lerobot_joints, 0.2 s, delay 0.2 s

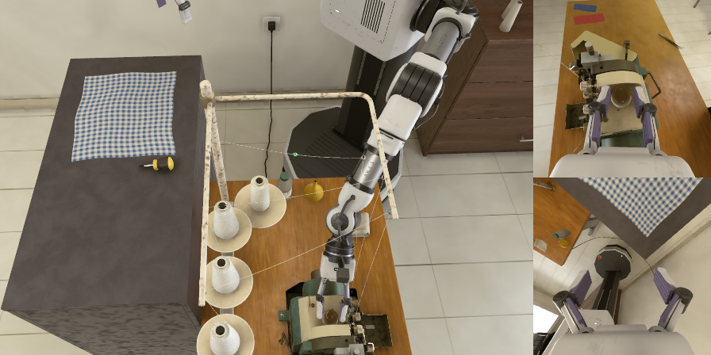R joints 152 6 78 0 -74 0, 584 -276 469, 0 9 -100, -5 -99 -9, 96. L joints 108 13 59 -96 -20 108, 826 470 193, 65 45 -61, 57 -82 0, 38. Torso joints 657. Camera 1110 535 1196, -38 -36 -85, -68 73 0
{"right_j1.pos": 152.4, "right_j2.pos": 5.8, "right_j3.pos": 78.4, "right_j4.pos": -0.1, "right_j5.pos": -74.0, "right_j6.pos": 0.1, "right_grip.pos": 100, "left_j1.pos": 107.9, "left_j2.pos": 12.6, "left_j3.pos": 58.6, "left_j4.pos": -95.9, "left_j5.pos": -20.4, "left_j6.pos": 107.5, "left_grip.pos": 39, "t1.pos": 657.3}

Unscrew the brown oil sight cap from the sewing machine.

{"right_j1.pos": 152.3, "right_j2.pos": 5.8, "right_j3.pos": 78.4, "right_j4.pos": -0.1, "right_j5.pos": -74.0, "right_j6.pos": 0.1, "right_grip.pos": 100, "left_j1.pos": 110.1, "left_j2.pos": 17.5, "left_j3.pos": 62.8, "left_j4.pos": -132.7, "left_j5.pos": -9.0, "left_j6.pos": 130.9, "left_grip.pos": 39, "t1.pos": 657.3}
